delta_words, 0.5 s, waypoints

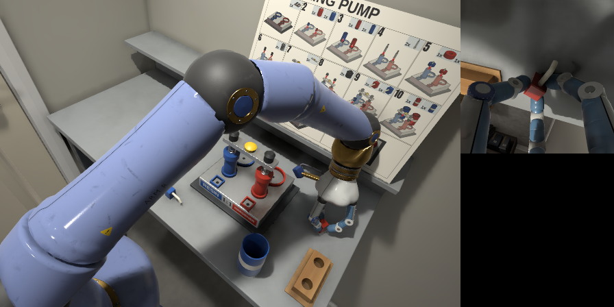R 272 564 316, -1 96 -28, 88 14 46, 20, tips 0 -18 146, 17 10 146, -14 8 146. Base. Camera 589, 6 73 68, 100 -8 0

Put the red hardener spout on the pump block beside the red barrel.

R left 3 up 47 near 2 ccw 6 close 15t500508497i487494494m512494494
